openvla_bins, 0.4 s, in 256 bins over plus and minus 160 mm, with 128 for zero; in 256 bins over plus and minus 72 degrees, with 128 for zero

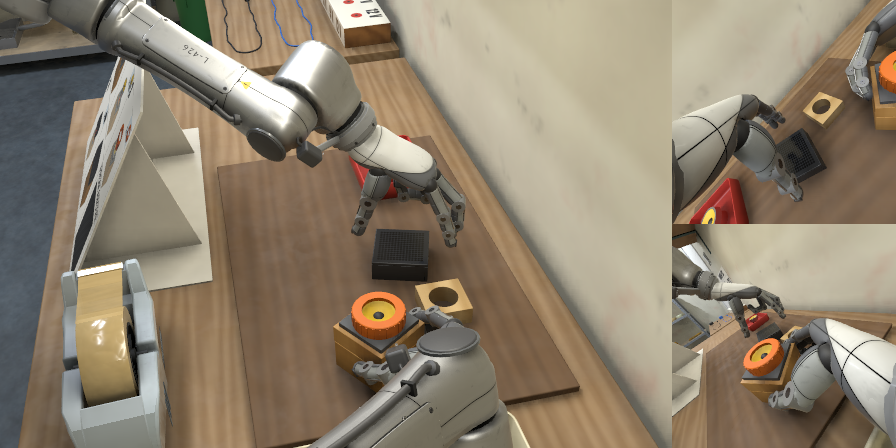R 58 136 841, -59 5 81, 71 -45 54, 66, tips 12 10 134, 25 92 135, 7 92 136, -11 93 131. L 88 10 975, 5 79 62, -99 -3 12, 103, tips 9 9 134, 26 -111 135, 7 -111 135, -11 -44 71. Base. Camera 668, -5 -79 -61

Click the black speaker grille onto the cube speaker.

128 128 128 128 128 128 125 128 128 128 128 128 128 128 128 128 128 128 128 128 129 127 128 128 128 250 128 128 128 128 130 128 128 130 128 128 128 128 128 128 128
